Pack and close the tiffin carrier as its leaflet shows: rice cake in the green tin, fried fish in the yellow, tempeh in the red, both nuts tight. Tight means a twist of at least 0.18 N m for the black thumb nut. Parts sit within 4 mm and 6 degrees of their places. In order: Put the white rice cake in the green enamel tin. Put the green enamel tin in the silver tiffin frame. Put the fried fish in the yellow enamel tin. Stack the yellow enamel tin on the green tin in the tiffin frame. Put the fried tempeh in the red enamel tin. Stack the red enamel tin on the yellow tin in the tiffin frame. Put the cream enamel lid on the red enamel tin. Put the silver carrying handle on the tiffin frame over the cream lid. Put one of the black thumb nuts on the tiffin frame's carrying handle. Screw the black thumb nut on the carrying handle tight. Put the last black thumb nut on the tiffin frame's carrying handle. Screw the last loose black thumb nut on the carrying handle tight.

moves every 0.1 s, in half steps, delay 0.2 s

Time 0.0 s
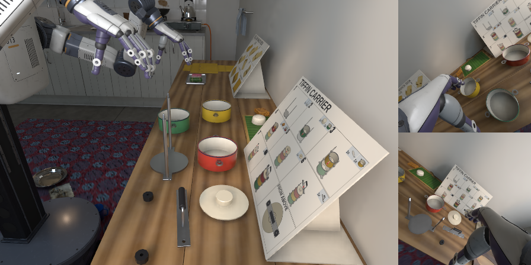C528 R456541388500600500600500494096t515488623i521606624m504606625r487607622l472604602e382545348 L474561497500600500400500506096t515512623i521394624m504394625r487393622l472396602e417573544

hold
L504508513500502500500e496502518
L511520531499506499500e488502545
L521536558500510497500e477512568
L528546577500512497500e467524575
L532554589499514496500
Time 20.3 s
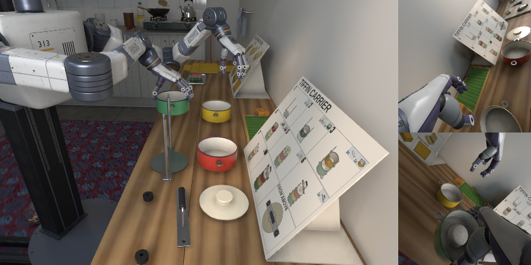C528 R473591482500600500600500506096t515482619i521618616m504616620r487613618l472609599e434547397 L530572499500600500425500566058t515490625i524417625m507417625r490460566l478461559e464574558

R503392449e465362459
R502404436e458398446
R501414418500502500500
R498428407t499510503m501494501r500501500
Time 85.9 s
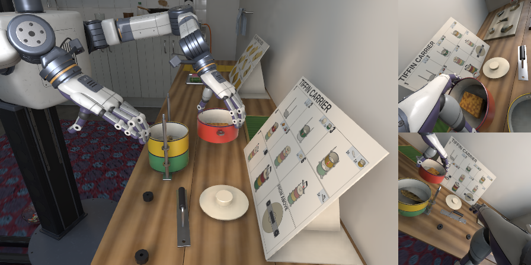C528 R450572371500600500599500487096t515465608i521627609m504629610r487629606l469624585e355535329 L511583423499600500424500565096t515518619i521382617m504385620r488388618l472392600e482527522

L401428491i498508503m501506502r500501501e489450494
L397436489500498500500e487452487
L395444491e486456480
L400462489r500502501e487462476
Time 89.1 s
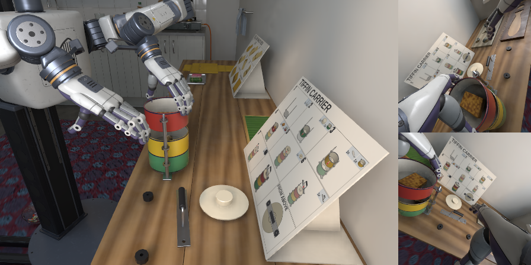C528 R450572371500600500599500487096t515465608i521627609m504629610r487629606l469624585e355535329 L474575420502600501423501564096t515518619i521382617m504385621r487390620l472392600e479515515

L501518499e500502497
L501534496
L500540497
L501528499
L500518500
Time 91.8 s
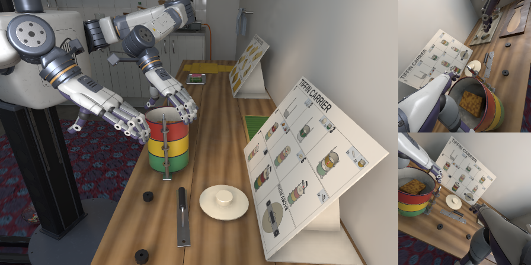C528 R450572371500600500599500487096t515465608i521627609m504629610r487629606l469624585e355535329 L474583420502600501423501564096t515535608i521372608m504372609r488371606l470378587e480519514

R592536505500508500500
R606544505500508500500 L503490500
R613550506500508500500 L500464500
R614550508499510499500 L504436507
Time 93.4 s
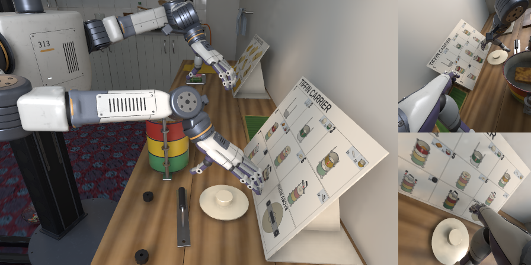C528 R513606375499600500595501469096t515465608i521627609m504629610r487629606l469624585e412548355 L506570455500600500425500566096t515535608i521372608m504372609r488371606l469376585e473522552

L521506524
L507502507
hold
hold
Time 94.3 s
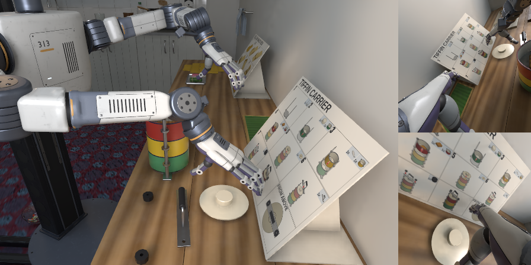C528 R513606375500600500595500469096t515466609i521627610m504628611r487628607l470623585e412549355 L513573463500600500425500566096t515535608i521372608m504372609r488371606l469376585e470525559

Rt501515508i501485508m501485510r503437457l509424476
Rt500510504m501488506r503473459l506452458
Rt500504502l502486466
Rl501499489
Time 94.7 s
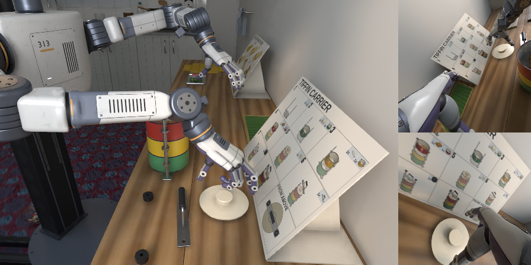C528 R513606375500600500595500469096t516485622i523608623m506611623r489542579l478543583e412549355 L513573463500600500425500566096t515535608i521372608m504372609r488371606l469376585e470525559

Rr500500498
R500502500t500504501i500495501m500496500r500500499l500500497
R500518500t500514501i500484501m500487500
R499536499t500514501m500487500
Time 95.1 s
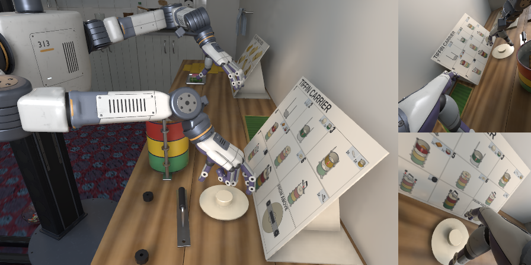C528 R513606375500600500595500469096t515487623i523606624m506606625r490540567l479538563e412549355 L513573463500600500425500566096t515535608i521372608m504372609r488371606l469376585e470525559

R499550499t500511501i501489500m500487500
R501552499m500488500
R500538500i500495500m500495500
Rt500502498i500495500m500495500
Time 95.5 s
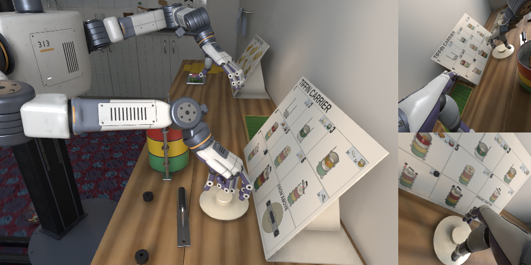C528 R513613375500600500595500469071t515503627i524588625m506590625r490540567l478539559e412551355 L513573463500600500425500566096t515535608i521372608m504372609r488371606l469376585e470525559

Rt500504499i499500500m500499500
Rt500503500i500497500m500495500r500500499
Ri500499500m500499500
Rt500504500i500498500m500498500
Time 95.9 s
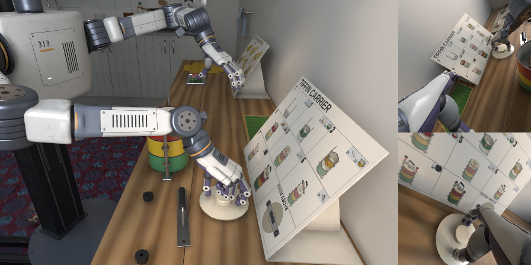C528 R513616375500600500595500469063t515507624i523585625m506584625r490540566l478539559e412554356 L513573463500600500425500566096t515535608i521372608m504372609r488371606l469376585e470525559

Rt500501500i500498500m500498500
Rt500504500i500495500m500495500
R501500499t500504500i500495500m500495500
Ri500495500m500495500
Rt500504500i500495500m500495500
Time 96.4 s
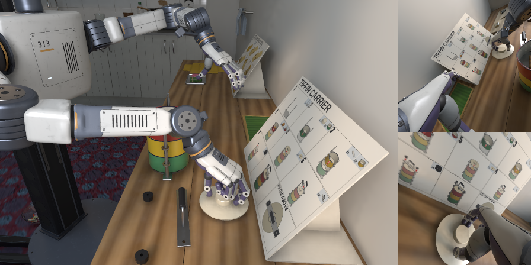C528 R513616375500600500595500469054t515510625i524580625m506579625r490540566l478539559e412554356 L513573463500600500425500566096t515535608i521372608m504372609r488371606l469376585e470525559

Rt500504500i500495500m500495500
Rt500504500i500495500m500495500
Rt500505500i500495500m500495500
Rt500505500i500495500m500495500
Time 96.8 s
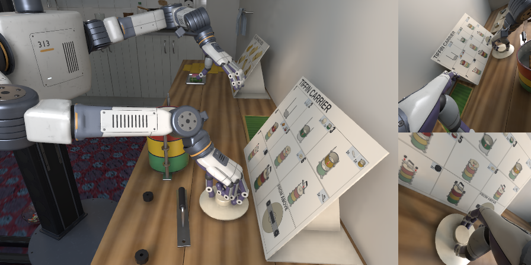C528 R514616374500600500595500469043t515515625i524574626m506572625r490540566l478539559e412554356 L513573463500600500425500566096t515535608i521372608m504372609r488371606l469376585e470525559

Rt500502500i500499500m500499500
Rt500507499i500497499m500498499
Rt500511498i499495499m500496498r500500497l501501497
Rt501513498m500495498
Rt501513498i499493499m500494499r500500497
Rr500500497l501501498
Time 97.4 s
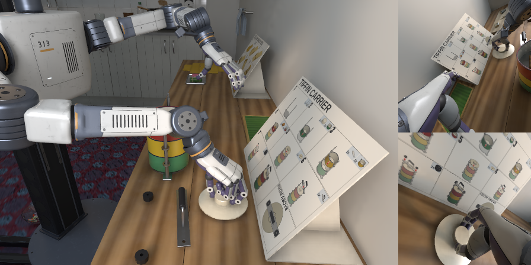C528 R513616375500600500595500469038t515518625i524571626m506570625r490540564l479539557e412554356 L513573463500600500425500566096t515535608i521372608m504372609r488371606l469376585e470525559

Rm500494498l501501498
Rr500500497l500500498
R500500500500502500500r500500497l500500498
hold
Rt501513498r500501498l500501498
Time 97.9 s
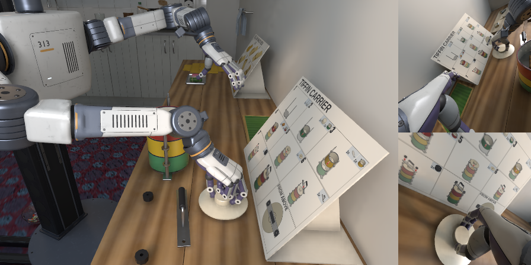C528 R514616375500600500595500469038t515518625i524571626m506569625r490540561l479540555e412554356 L513573463500600500425500566096t515535608i521372608m504372609r488371606l469376585e470525559

hold
R500498500
R500478500r499501499l500501499
R499452501
R497418503
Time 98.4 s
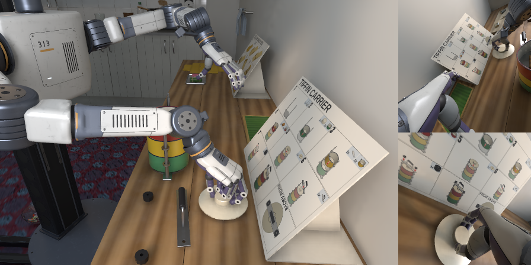C528 R513616375500600500595500468038t515518625i524571626m507569625r491541557l479541552e412554356 L513573463500600500425500566096t515535608i521372608m504372609r488371606l469376585e470525559

R493398507r500501499
R489384514
R481380521
R474382528
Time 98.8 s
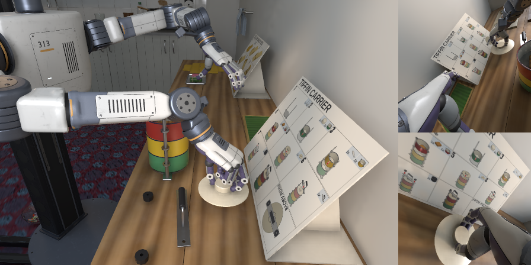C528 R513606375500600500595500468038t515518625i524571626m507569625r490541557l478542551e411547354 L513573463500600500425500566096t515535608i521372608m504372609r488371606l469376585e470525559

R466386537
R459396549
R453402558
R444414566
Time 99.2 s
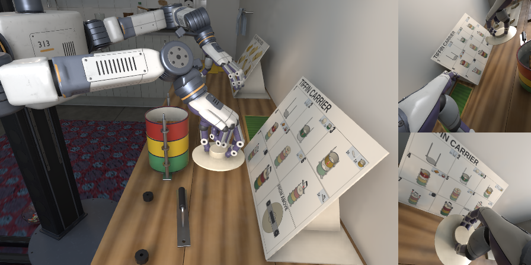C528 R508581380500600500595500468038t515518625i524571626m507569625r490542556l478542551e409537352 L513573463499600500425500566096t515535608i521372608m504372609r488371606l469376585e470525559

R439422572
R433438580
R429452587
R424472591
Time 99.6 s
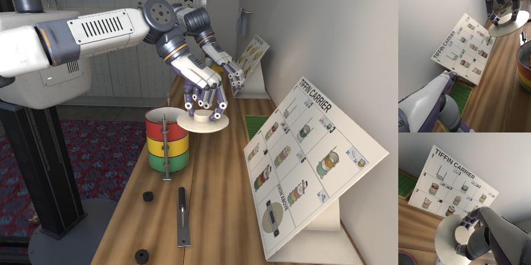C528 R499565392500600500595499468038t515518625i524571626m507569625r490542556l478542551e407527352 L513573463499600500425500566096t515535608i521372608m504372609r488371606l469376585e470525559

R422490591
R426514587
R433536580
R456556555
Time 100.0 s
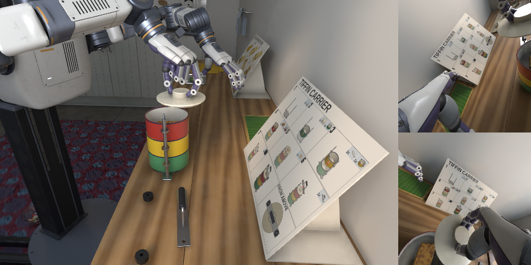C528 R485558408501600499595499468038t515518625i524571626m507569625r490542556l478542551e407522353 L513573463500600500425500566096t515535608i521372608m504372609r488371606l469376585e470525559

R479566524
R496554504
R501530499
R500510500
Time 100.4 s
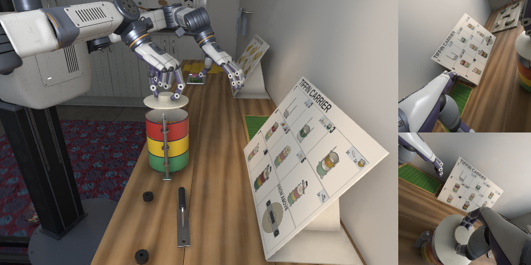C528 R475565419500600499595499468038t515518625i524571626m507569625r490542556l478542551e410524355 L513573463500600500425500566096t515535608i521372608m504372609r488371606l469376585e470525559

hold
R500500500
hold
hold
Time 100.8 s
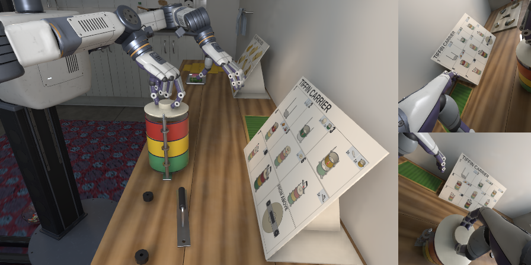C528 R475571420500600500595500468038t515518625i524571626m507569625r490542556l478542551e410526355 L513573463500600500425500566096t515535608i521372608m504372609r488371606l469376585e470525559

hold
hold
R500502500
R500506500
R499510499
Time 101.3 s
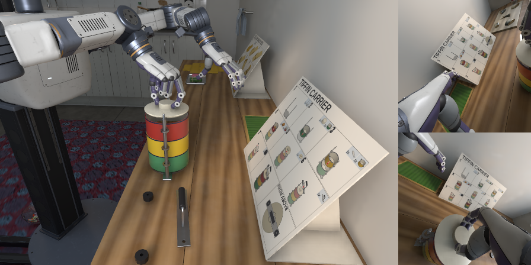C528 R475571419500600500595500468038t515518625i524571626m507569625r490542556l478542551e410526355 L513573463500600500425500566096t515535608i521372608m504372609r488371606l469376585e470525559

R500510500
R500512500
R500512500
R500514500
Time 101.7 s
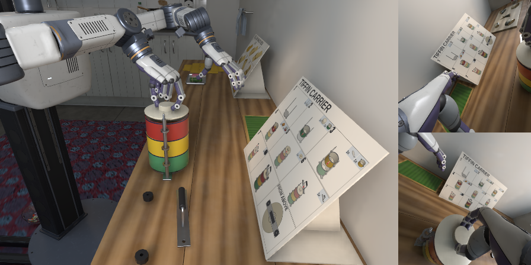C528 R475573419500600500595500468038t515518625i524571626m507569625r490542556l478542551e410527354 L513573463500600500425500566096t515535608i521372608m504372609r488371606l469376585e470525559

R500512500
R500508500
hold
hold
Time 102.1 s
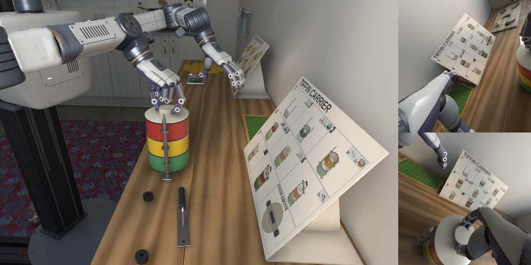C528 R475575419500600500595500468038t515518625i524571626m507569625r490542556l478542551e410528354 L513573463500600500425500566096t515535608i521372608m504372609r488371606l469376585e470525559

R500502500t501508499i500496499m500497499
Rt500501500i500499500m500499500
Rt500498500i500502500m500502500
Rt500496500i500504500m500504500
Rt500493500i500510500m500510500r500499501l500499501
Ri500512500m500511500r500497503l500500503
Rt500498500i499511499m500507500r500499506l500499504
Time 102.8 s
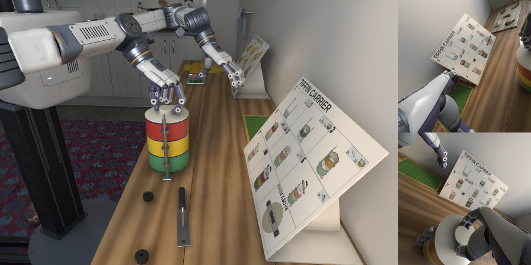C528 R475575419500600500595500468044t515514625i524573626m507573625r490542556l478542551e410529354 L513573463500600500425500566096t515535608i521372608m504372609r488371606l469376585e470525559

Rt500501500i500504499m500503500r500500505
Ri500499500r500499503l501497504
R503498500i500497500r500500502l501498503
R501488499r500500502l501499503
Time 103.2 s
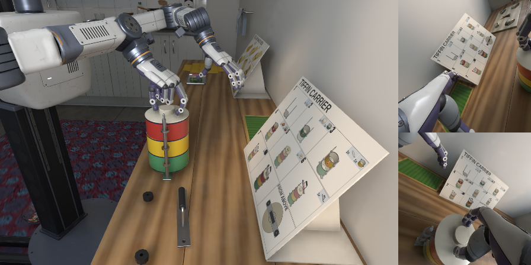C528 R475575419500600500595500468057t515511625i524585625m507582625r490540562l478541555e410529354 L513573463500600500425500566096t515535608i521372608m504372609r488371606l469376585e470525559

R501462499r500500502
R503440486501496499500r500500502l500500502
R510430456500488500500l500500501
R516444422500482500500
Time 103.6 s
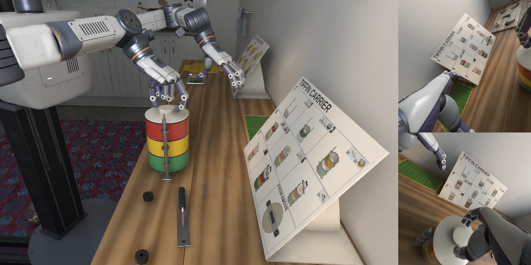C528 R476571419500600500595500468056t515511625i524582625m507582625r490540565l479539559e410527354 L513573463500600500425500566096t515535608i521372608m504372609r488371606l469376585e470525559

R521472395500480500500
R522502383501480499500
R525524380500480500500
R525538383500478500500
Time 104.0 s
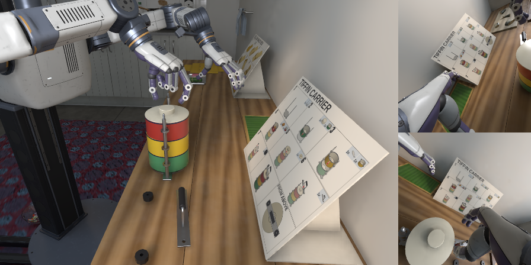C528 R479563404500600500598500479056t515511625i524582625m507582625r490540566l479539559e402525348 L513573463500600500425500566096t515535608i521372608m504372609r488371606l469376585e470525559

R528546386500478500500
R525556388499480499500
R522566394499480499500
R516580408499480499500
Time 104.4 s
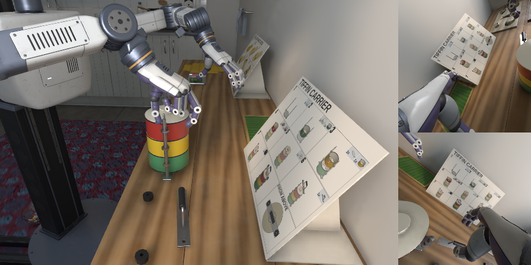C528 R483570382500600500600500493056t515511625i524582625m507582625r490540566l479539559e391532339 L513573463500600500425500566096t515535608i521372608m504372609r488371606l469376585e470525559

R513592431501480499500
R510594456500484500500
R507582479
R504560493
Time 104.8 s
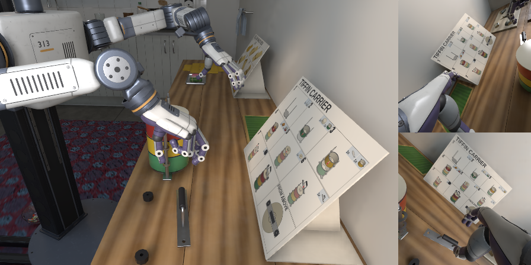C528 R487585366500600500600500506056t515511625i524582625m507582625r490540566l479539559e385541336 L513573463500600500425500566096t515535608i521372608m504372609r488371606l469376585e470525559

R500532500
R499510501
hold
hold
